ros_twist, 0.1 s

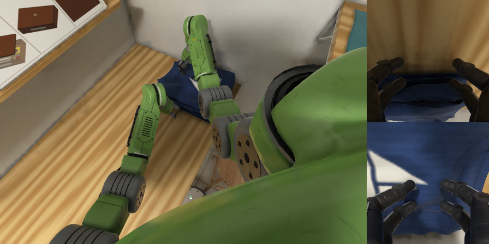R 611 -386 896, 8 1 -100, 85 53 7, 36, tips 19 -26 146, 18 26 146, -18 26 146, -18 -26 146. L 514 -195 846, 28 -26 -93, 84 54 10, 70, tips 18 43 147, 18 -43 147, -18 -43 147, -18 43 147. Base. Camera 90 -35 1563, 40 -24 -89, -51 -86 0

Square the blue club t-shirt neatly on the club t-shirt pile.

right_twist: {linear: {x: 0.002, y: 0.002, z: -0.052}, angular: {x: 0.00, y: 0.00, z: 0.00}}
right_gripper: {position: 0.034}
right_thumb: {thumb_x: 0.000, thumb_y: 0.000, thumb_z: 0.000}
right_index: {index_x: 0.000, index_y: 0.014, index_z: 0.006}
right_middle: {middle_x: 0.000, middle_y: 0.010, middle_z: 0.006}
right_ring: {ring_x: 0.000, ring_y: -0.014, ring_z: 0.006}
left_twist: {linear: {x: -0.005, y: -0.009, z: -0.003}, angular: {x: -0.07, y: -0.08, z: 0.00}}
left_gripper: {position: 0.070}
left_thumb: {thumb_x: 0.000, thumb_y: 0.000, thumb_z: 0.000}
left_index: {index_x: 0.000, index_y: 0.000, index_z: 0.000}
left_middle: {middle_x: 0.000, middle_y: 0.000, middle_z: 0.000}
left_ring: {ring_x: 0.000, ring_y: 0.000, ring_z: 0.000}
cmd_vel: {linear: {x: 0.000, y: 0.000}, angular: {z: 0.00}}
